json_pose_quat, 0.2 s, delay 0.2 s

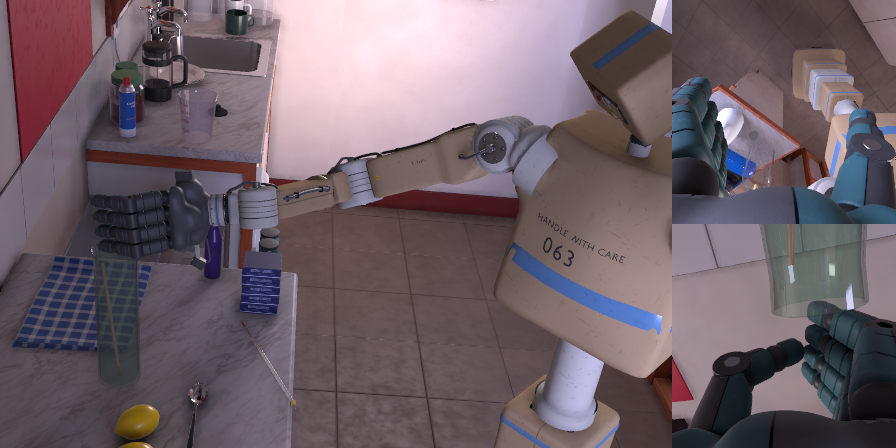R 608 -682 348, 71 -69 -15, 71 69 17, 1, tips 0 10 166, 43 37 184, 14 37 184, -14 37 184, -43 37 184. L 281 337 547, 0 0 -100, 0 -100 0, 156, tips 0 97 180, 43 -93 183, 14 -93 183, -14 -93 183, -43 -93 183. Camera 1377 522 1166, -66 -57 -50, -69 71 10
{"right": {"position": [0.608, -0.682, 0.348], "rotation": [0.622, 0.346, 0.675, -0.193], "gripper": 0.001, "thumb": [0.000, 0.010, 0.166], "index": [0.043, 0.037, 0.184], "middle": [0.014, 0.037, 0.184], "ring": [-0.014, 0.037, 0.184], "little": [-0.043, 0.037, 0.184]}, "left": {"position": [0.281, 0.337, 0.547], "rotation": [0.002, -1.000, 0.001, 0.001], "gripper": 0.156, "thumb": [0.000, 0.097, 0.180], "index": [0.043, -0.093, 0.183], "middle": [0.014, -0.093, 0.183], "ring": [-0.014, -0.093, 0.183], "little": [-0.043, -0.093, 0.183]}}

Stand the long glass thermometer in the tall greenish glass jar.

{"right": {"position": [0.603, -0.663, 0.360], "rotation": [0.624, 0.363, 0.670, -0.173], "gripper": 0.009, "thumb": [0.000, 0.009, 0.167], "index": [0.043, 0.044, 0.184], "middle": [0.014, 0.044, 0.184], "ring": [-0.014, 0.044, 0.184], "little": [-0.043, 0.044, 0.184]}, "left": {"position": [0.281, 0.336, 0.547]}}
